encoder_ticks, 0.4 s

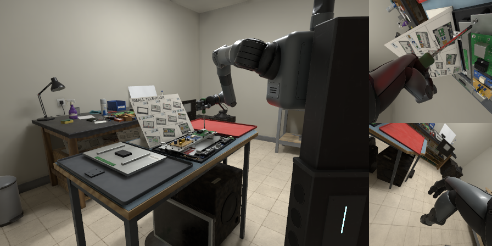R joints -35 105 3 84 -27 44 103, 469 -516 184, 0 0 -100, 84 55 0, 63, tips 16 7 123, 27 86 125, 6 86 125, -16 86 121. L joints 96 33 -138 71 91 -106 59, 544 388 187, -81 57 -14, -59 -79 19, 0, tips 23 -35 95, 24 -40 68, 6 -38 65, -13 -37 59. Torso joints 737. Base. Camera -683 453 370, 98 2 -22, 1 -100 -1
1647,3239,2084,2998,1739,2553,3221,63,16,7,123,27,86,125,6,86,125,-16,86,121,3137,2423,479,2855,3083,847,2720,0,23,-35,95,24,-40,68,6,-38,65,-13,-37,59,737,0,0,2048

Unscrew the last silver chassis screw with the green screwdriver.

1656,3243,2066,3000,1750,2548,3213,62,17,8,123,27,85,125,6,87,125,-16,86,121,3160,2510,495,3027,2870,912,2731,0,23,-36,94,24,-41,66,6,-40,60,-13,-38,58,739,0,0,2048
